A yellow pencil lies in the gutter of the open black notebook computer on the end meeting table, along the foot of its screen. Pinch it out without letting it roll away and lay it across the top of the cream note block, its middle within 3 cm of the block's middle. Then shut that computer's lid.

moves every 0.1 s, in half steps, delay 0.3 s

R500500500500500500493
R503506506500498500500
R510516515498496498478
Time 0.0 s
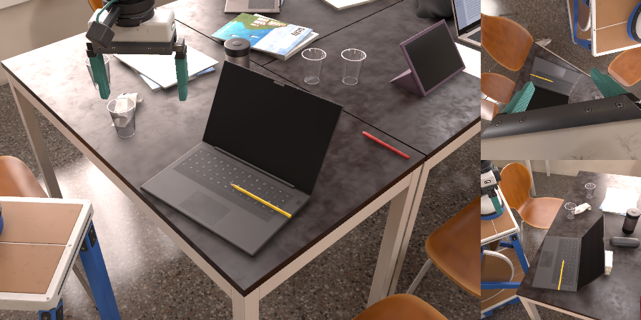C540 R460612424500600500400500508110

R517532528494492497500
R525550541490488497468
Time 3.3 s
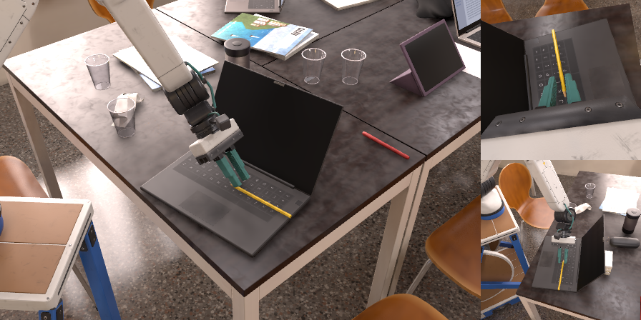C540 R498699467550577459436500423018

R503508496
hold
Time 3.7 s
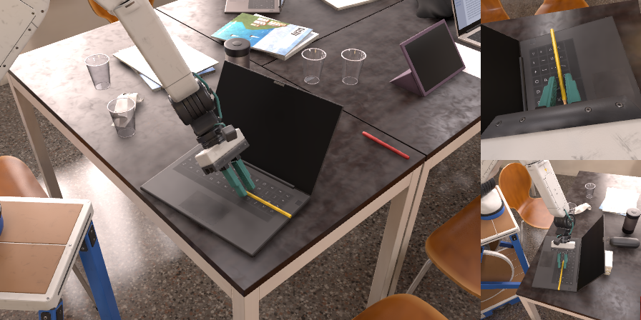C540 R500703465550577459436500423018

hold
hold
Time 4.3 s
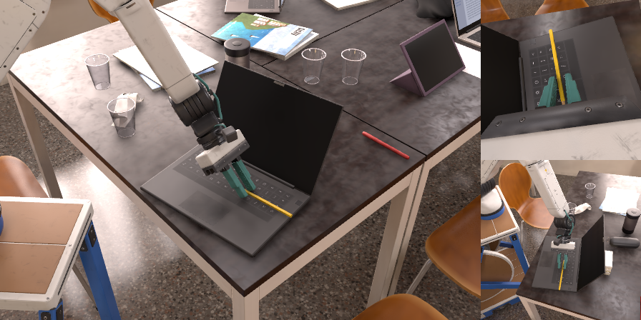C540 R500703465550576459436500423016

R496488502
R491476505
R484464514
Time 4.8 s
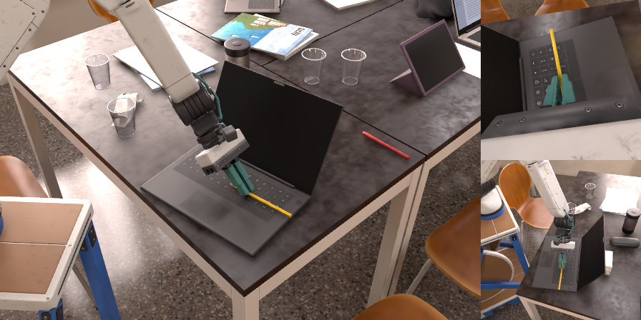C540 R500702465550577459436500423007

R478476521
R487486510
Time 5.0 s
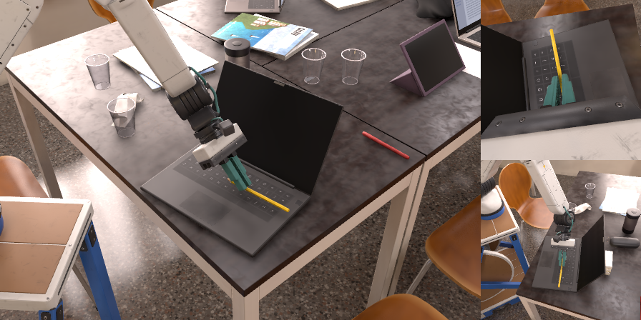C540 R498698466550577459436501423007

hold
hold
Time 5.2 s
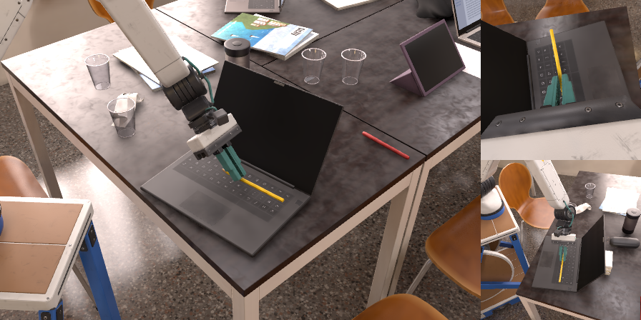C540 R495694469550577459436501423007

hold
R498484516500502500500
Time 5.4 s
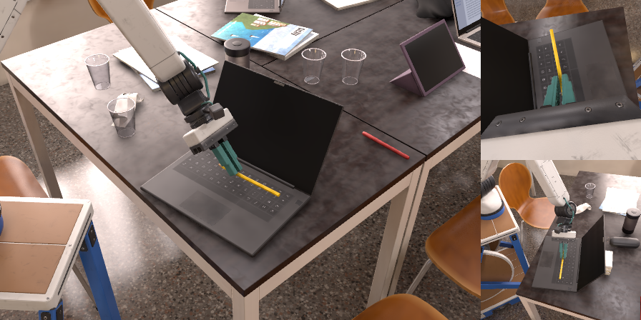C540 R494692470550576459436500423007

R498466532500504500500
R505444544500506500500
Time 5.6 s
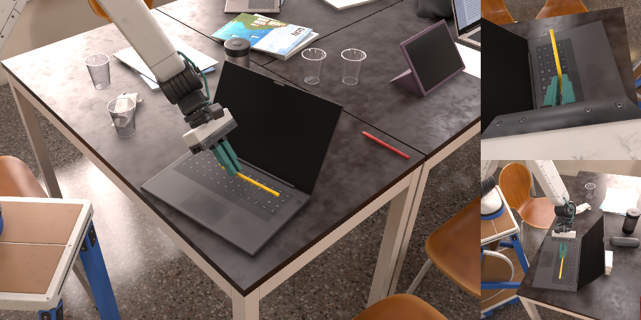C540 R494693470550577459436500423007

R514426551500506500500
R522414552502508500500
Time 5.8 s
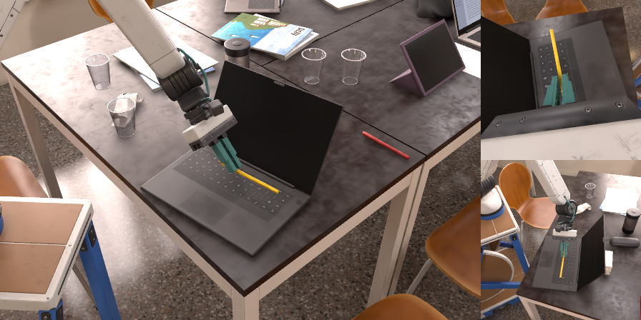C540 R493690473549577459435500424007

R530412551502508500500
R537414554502508500500
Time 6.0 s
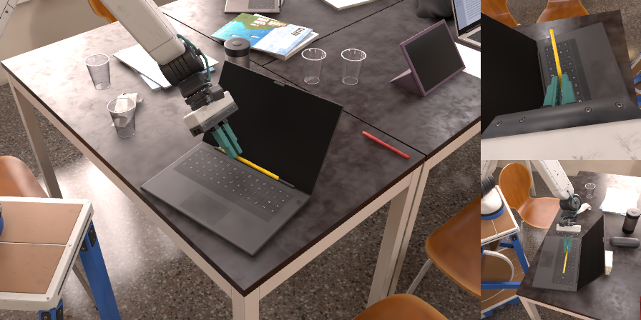C540 R494683478548577458434501425007

R539418558502508498500
R543422559502508498500
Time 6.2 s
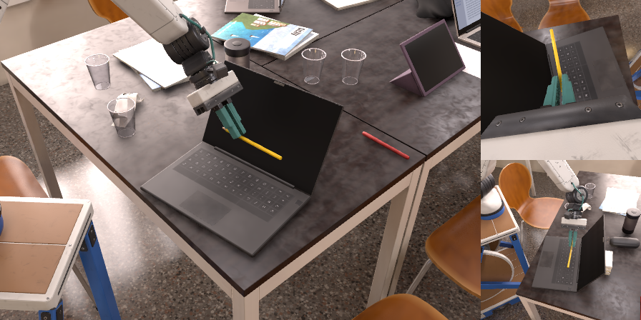C540 R497674484547577457431501427007

R548426563504508500500
R553438570504508500500
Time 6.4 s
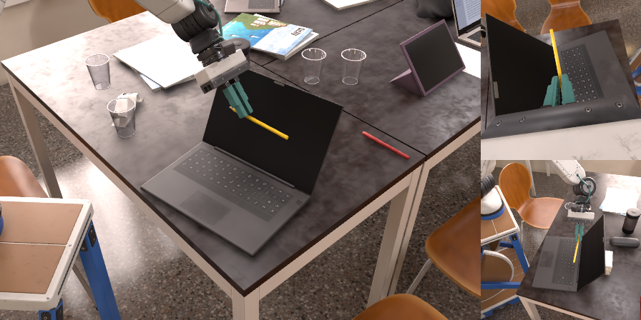C540 R501664490546577456429502429007

R557452576502510498500
R556472582502510498500
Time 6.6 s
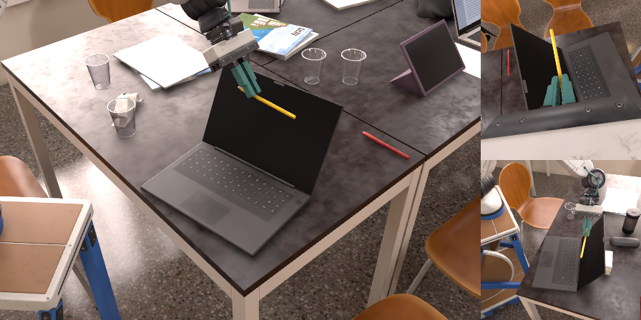C540 R506656496545577455427503432007

R549490587502512500500
R539516586502516500500
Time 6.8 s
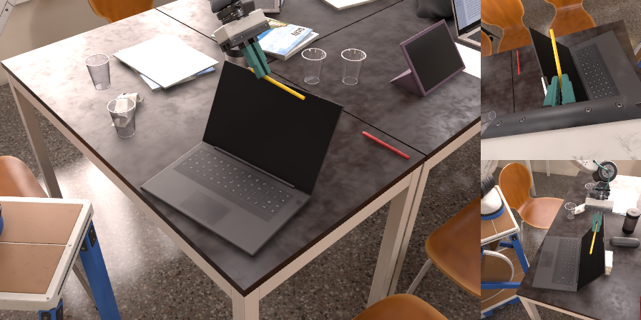C540 R512649504543578455425504434007

R528544581502520500500
R518568566500524500500
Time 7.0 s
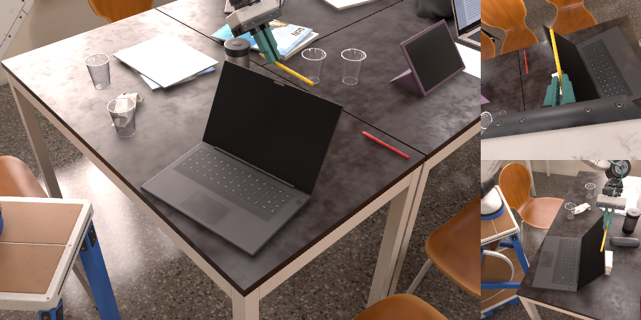C540 R518647514541578453422504438007

R508582547498528500500
R501584522496532502500
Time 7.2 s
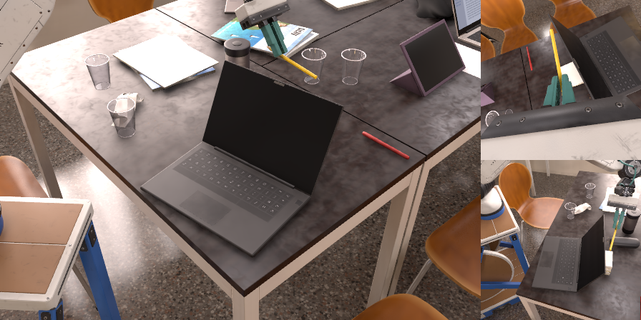C540 R522649523538579451418504444007

R498580500496534502500
R498572480496534502500
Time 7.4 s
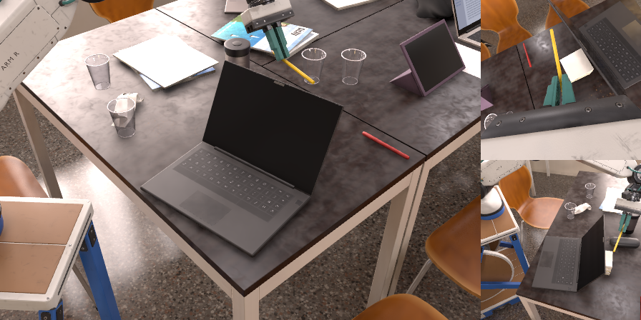C540 R523657530532579448412504452007

R496564470494532503500
R496550468496524502500
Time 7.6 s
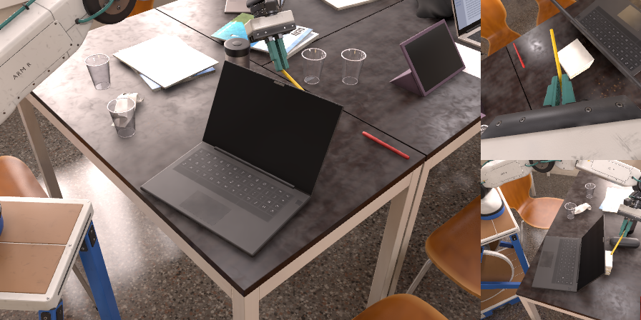C540 R523666532525578443407502463007

R499536472498516502500
R500516482
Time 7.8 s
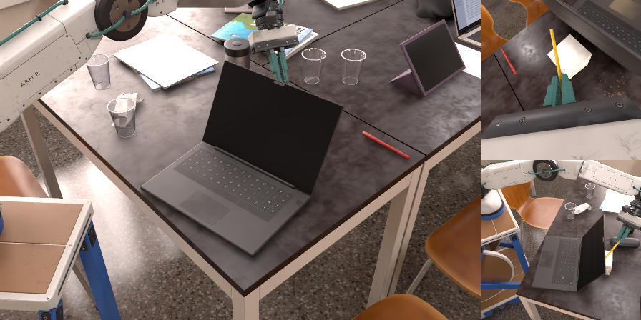C540 R523674529516577439403501476007

hold
hold
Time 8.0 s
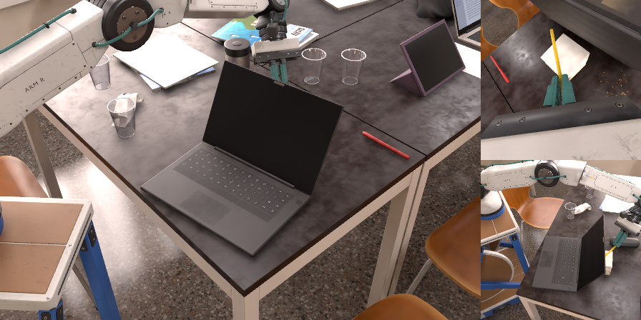C540 R522679526511577437401500483007

hold
R499510490
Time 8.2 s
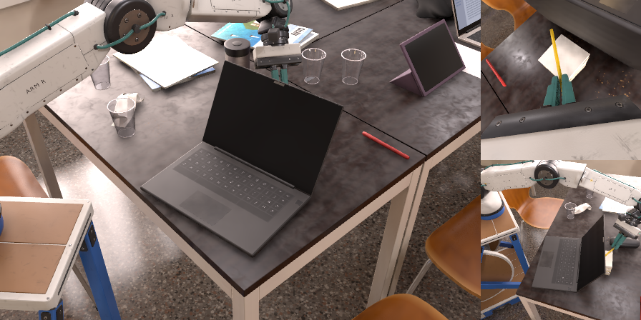C540 R523681524509577436401500485007

R497520478
R497522476
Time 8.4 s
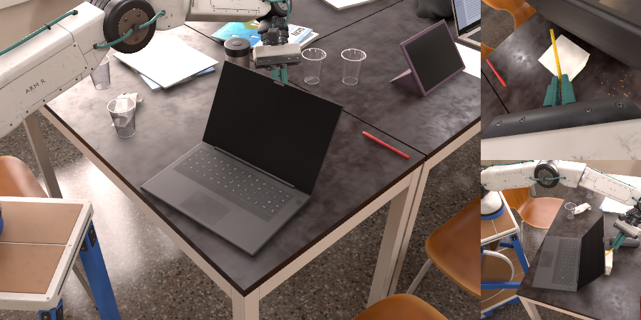C540 R523681524509577437401500485007

R498522480
R500518484
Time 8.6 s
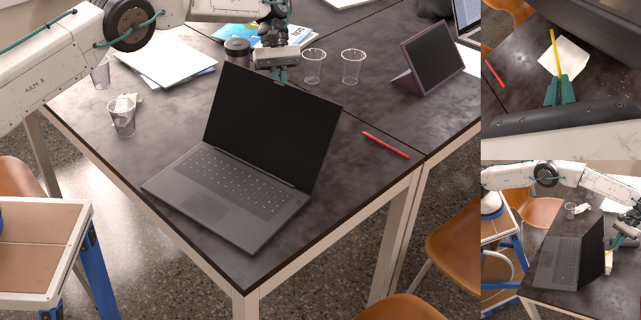C540 R522682523509577436401500485007

R501514490500500500515
R500506496500500500512
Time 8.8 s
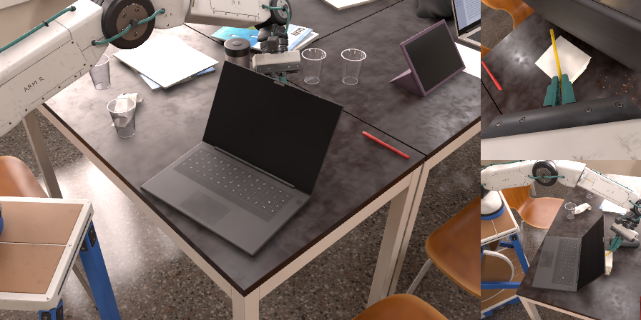C540 R522685520509577437401500485007

hold
R500500498
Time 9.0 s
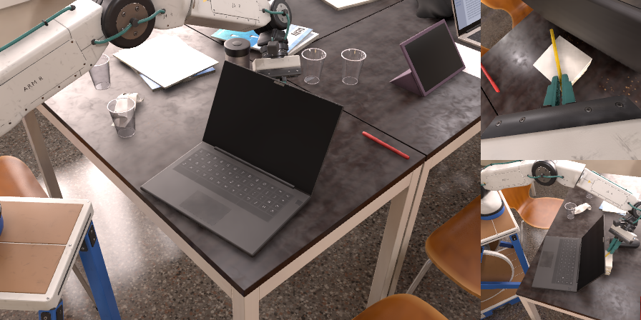C540 R522687519509577437401500485007

hold
hold
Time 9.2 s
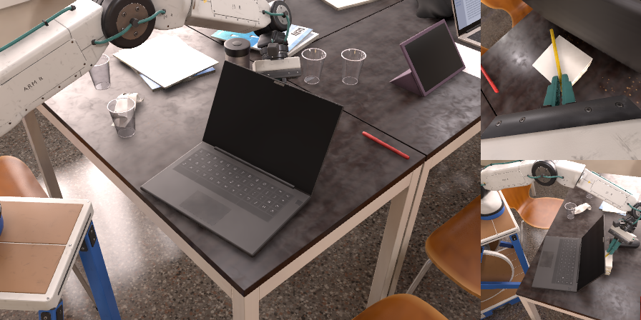C540 R522687518509577437401500485015

hold
hold
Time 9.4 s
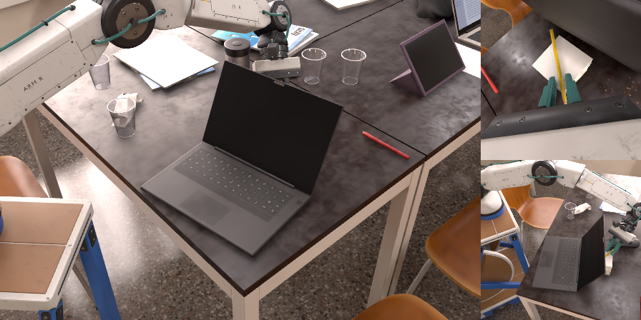C540 R522687518509577437401500485019

hold
R497488508
R498478516
R503472524504496502500
R508472529511488505500
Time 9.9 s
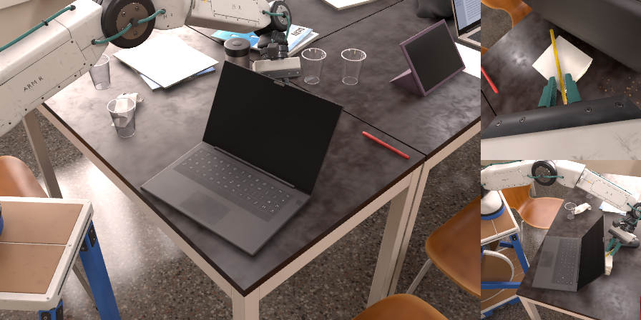C540 R522687518509577437401500485019

R509470527515482508500
R511472521519478510500
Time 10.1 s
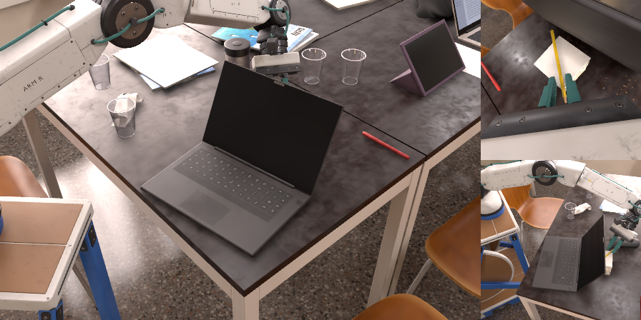C540 R522684521509577437401499485019

R510474515522478512500
R508474513522478512500
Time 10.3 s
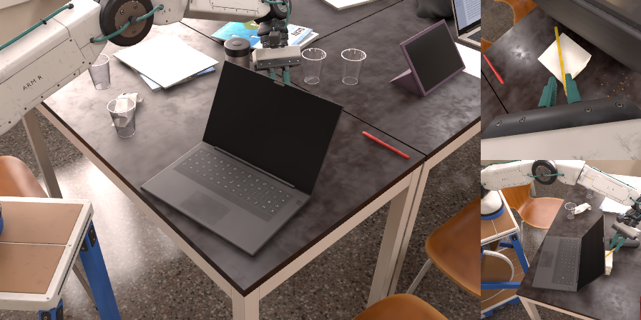C540 R523681524511580441402498479019

R507476509522476512500
R504474503522476512500
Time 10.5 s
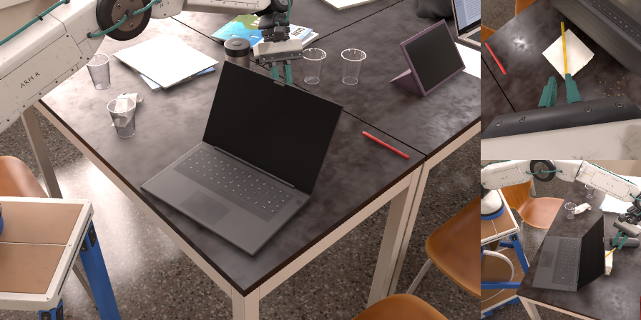C540 R524678526512585448404496471019

R502474500522478512500
R502476496522478512500
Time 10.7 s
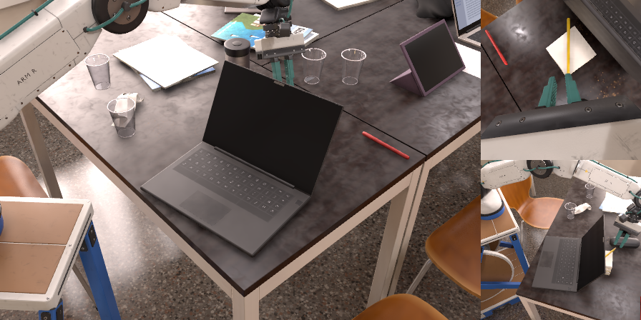C540 R525676527512589456408494462019

R501478492522476512500
R499480490522476512500
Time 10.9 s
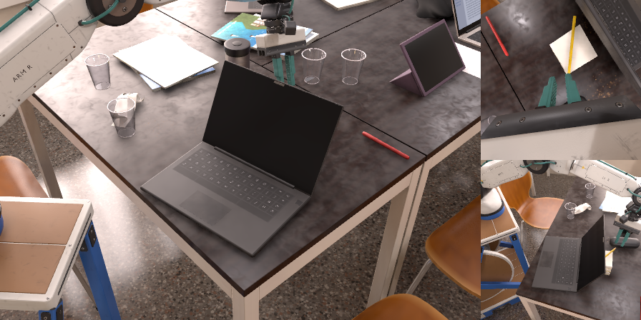C540 R525673528512593465412494454019

R498478486522478512500
R496480484520478512500
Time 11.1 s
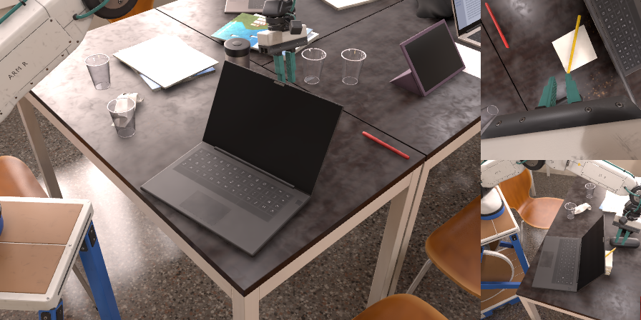C540 R526670527510596473416494446019

R494482481520478512500
R491486479517480510500
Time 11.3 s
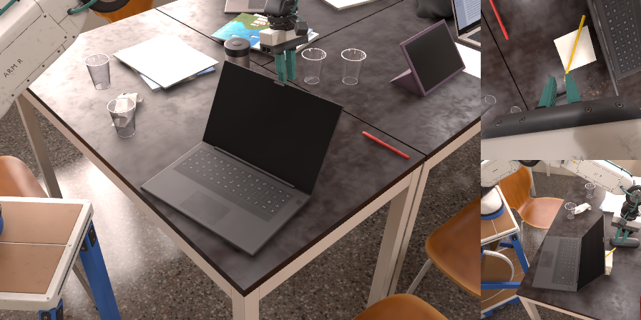C540 R525668526508598482422495438019

R494488481515484508500
R494492485511490505500
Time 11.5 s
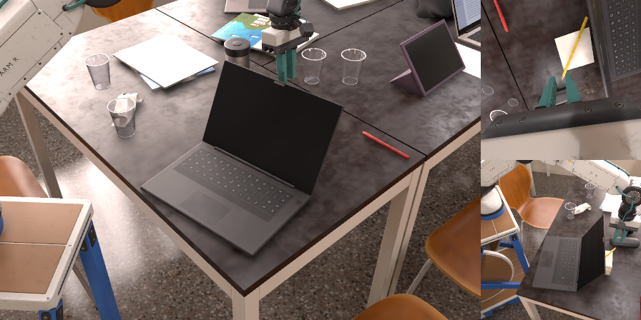C540 R525666524505599490428497431019

R497496490504494503500
R498500496500498502500
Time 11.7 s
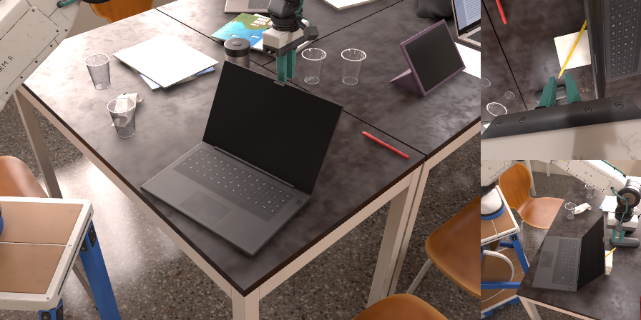C540 R524665522502600497433499426019

hold
hold
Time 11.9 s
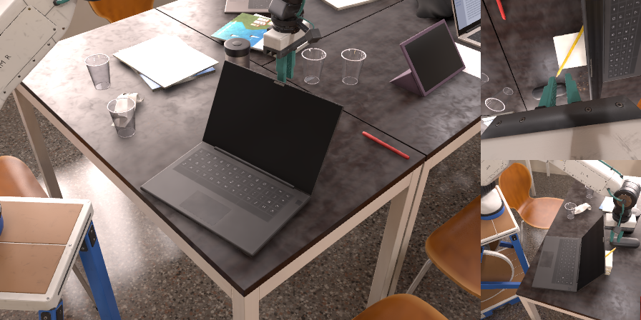C540 R523664520501600500436500424019

R490498487
R481498474
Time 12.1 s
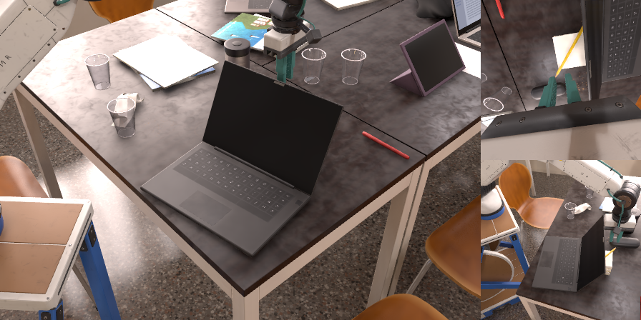C540 R523664520500600500436500423019

R476492471
R474490469
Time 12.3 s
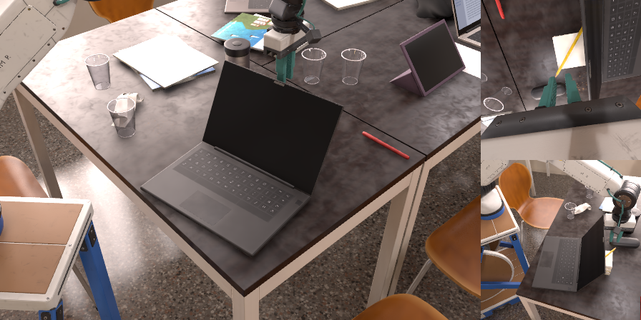C540 R523664520500600500436500423019

R465480460
R456476449
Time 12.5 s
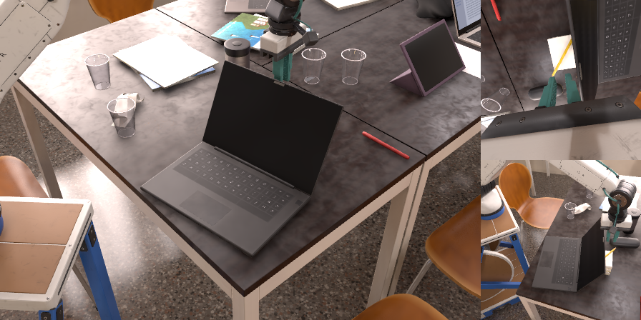C540 R521664516500600500436500423019

R446476438
R439480429
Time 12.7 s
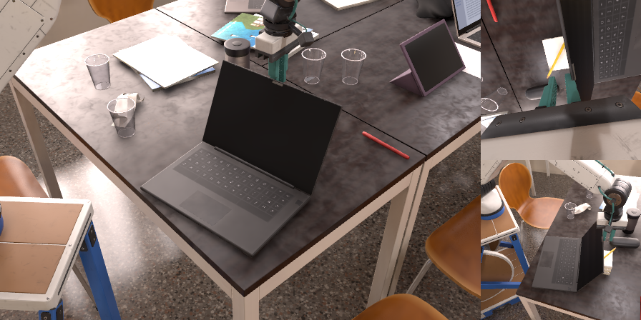C540 R518662513500600500436500423018

R437488425
R437496427
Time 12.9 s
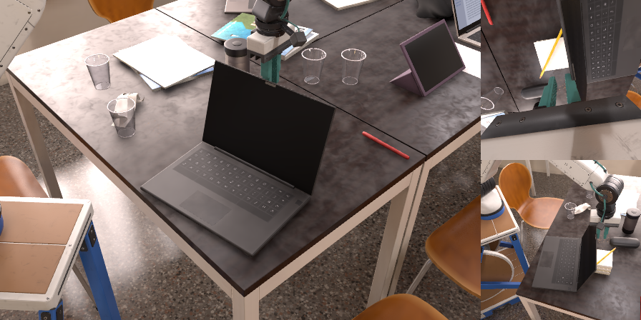C540 R513659507500600500436500423018

R437506429
R437516429
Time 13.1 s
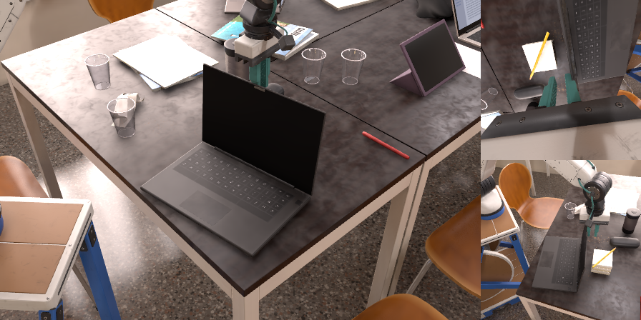C540 R506657499500600500436500423018

R443528430
R448538434
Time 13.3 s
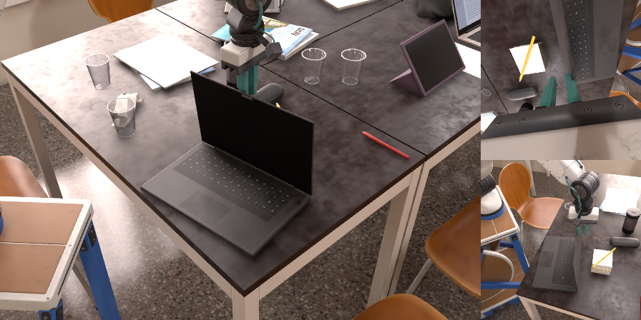C540 R499657491500600500436500423018

R450546436
R450552438
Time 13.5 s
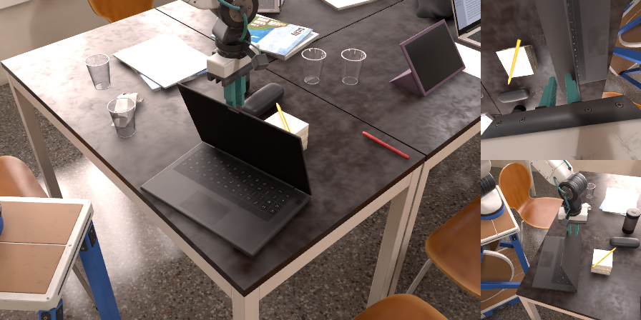C540 R492660483500600500436500423018

R455558443
R460566448
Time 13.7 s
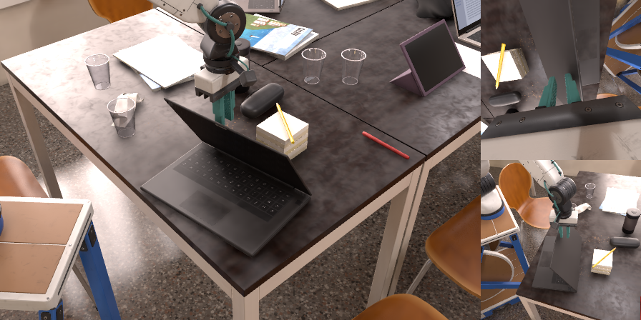C540 R487664476500600500436500423018

R463576458
R466582466
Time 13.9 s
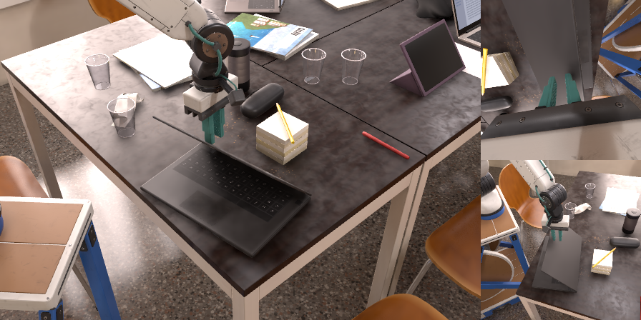C540 R482671469500600500436500423018

R475582475
R484578482
